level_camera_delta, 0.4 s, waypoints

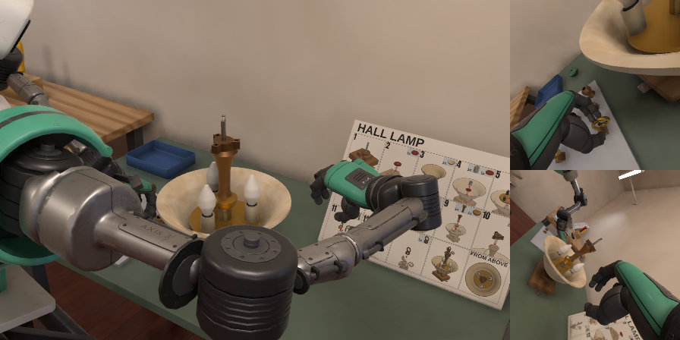R 138 513 826, -10 81 57, -62 -50 60, 28, tips 15 25 124, 24 68 125, 6 69 125, -10 40 66, -21 39 60. L -257 727 1097, 0 100 0, -54 0 -84, 25, tips 15 -27 125, 24 -67 126, 6 -67 125, -10 -40 66, -21 -39 59. Base. Camera 1504, 1 47 88, 100 -1 0

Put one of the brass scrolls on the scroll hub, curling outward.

R500500500500500500501t500500500i500500500m500500500r500500500l500500500 L499499501500500500488t500493500i500507500m500505500r500500500l500500500 B500500500
